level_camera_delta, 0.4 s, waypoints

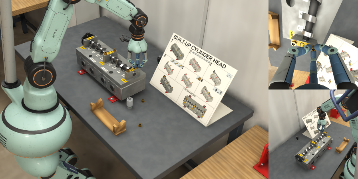R 25 980 1424, 1 100 0, 90 -1 43, 8, tips 0 -12 147, 11 6 147, -10 7 147. Base. Camera 1988, 1 62 78, 100 -1 0

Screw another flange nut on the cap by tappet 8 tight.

R500499500501604500492t500509495i489493493m510492493
